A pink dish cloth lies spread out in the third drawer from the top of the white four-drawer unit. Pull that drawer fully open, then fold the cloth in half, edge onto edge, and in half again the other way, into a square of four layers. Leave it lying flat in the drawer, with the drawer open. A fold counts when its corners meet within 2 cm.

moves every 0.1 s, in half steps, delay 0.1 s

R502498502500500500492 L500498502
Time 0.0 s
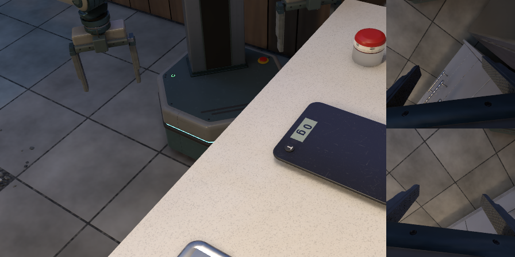C543 R430697510500600500599500513128e374636574 L561693531500600500599500514128e632635577

R508502501498502498500
R522508498497504494491
R546522494493510487500 L502498502
R573538488488518479492
R597552481486524473500
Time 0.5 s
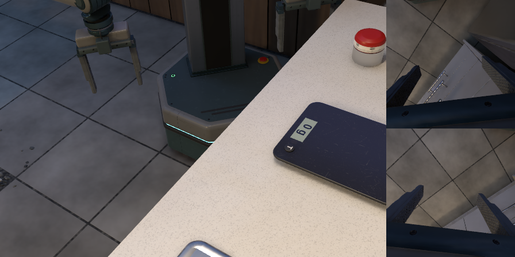C543 R434699510504600498599496510104e374637574 L561693531500600500599500514128e631635577

R611558478483526469492
R620560477481528466500
R620560477481528466492
R620560477481528464500
R620558475481528464491
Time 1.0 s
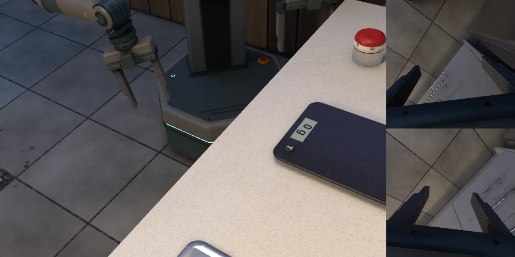C543 R457712505524596484596475493088e380649576 L561693531500600500599500514128e632635577

R620560475479530464500
R620560475479530466492
R618560476479530466500
R618558476481530466492e569588532
R616558476481530464500
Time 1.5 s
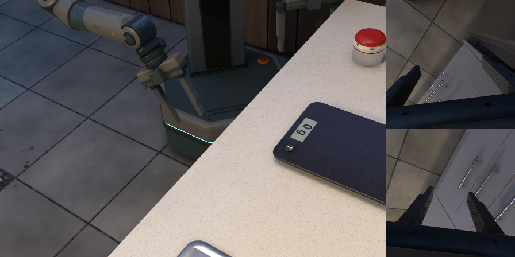C543 R484726499542583463582448478063e393670582 L561693531500600500599500514128e632635577

R616556476479530464492
R614558476479530466500
R614558476479530466491
R614558476479530466500
R612558474479530466500
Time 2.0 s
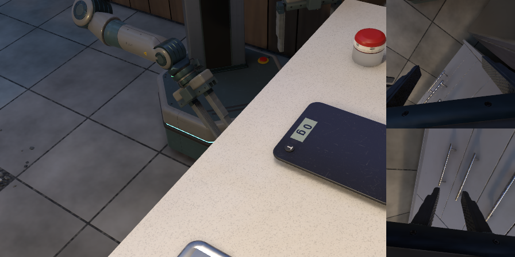C543 R505737494551566445563428471046e408686590 L561693531500600500599500514128e632635577

R610556472479528466500
R606556469481528470500
R599558459486524475500
R591560444488518483497
R580558431493510489497
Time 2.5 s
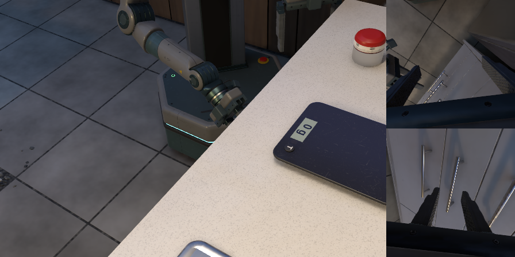C543 R529750485552546428539412472043e445701601 L561693531500600500599500514128e631635577

R571552421
R560544424
R546536434
R532526451 L498498502
R519516466
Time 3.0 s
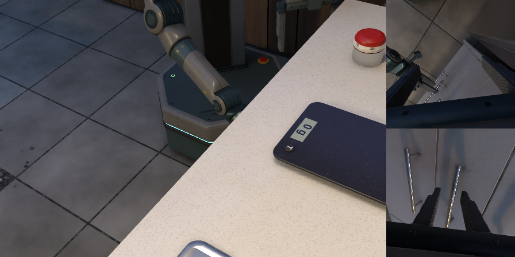C543 R542760471552543426536411473043e466690583 L561693531500600500599500514128e631635577

R508508481
hold
hold
hold
R500496502
hold
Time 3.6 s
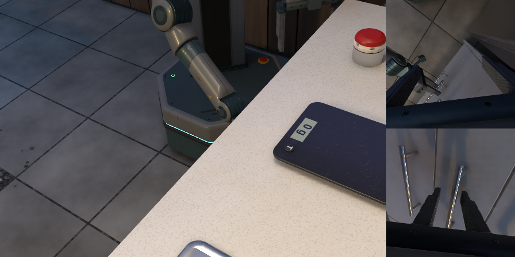C543 R543762468552544426536411472043e470686579 L561693531500600500599500514128e632635577

hold
hold
hold
R498494504
R497492506
hold
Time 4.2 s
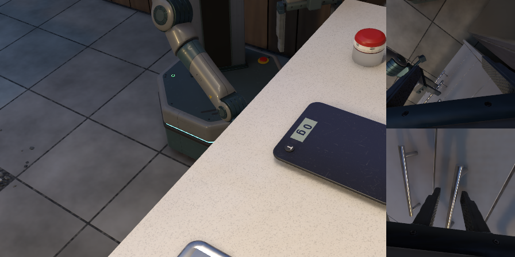C543 R543761468552544426536411472043e470686579 L561693531500600500599500514128e632635577

hold
hold
hold
R498496502500500500460
R498496502500500500460
